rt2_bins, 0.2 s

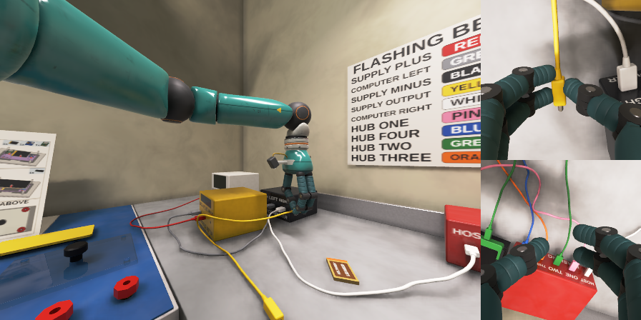R 447 -194 214, 0 0 -100, -21 98 0, 21, tips 0 -19 146, 12 19 147, -12 19 147. L 592 180 66, 0 0 -100, 57 82 0, 5, tips 0 10 143, 12 -12 146, -12 -12 146. Base. Head 36 0. Camera 172 53 187, 81 59 0, 59 -81 0

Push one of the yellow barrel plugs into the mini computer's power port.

0 128 128 128 128 128 128 212 128 128 128 128 128 128 128 128 128 131 142 130 128 128 142 255 128 128 128 128 128 128 128 128 128 128 128 128 128 128
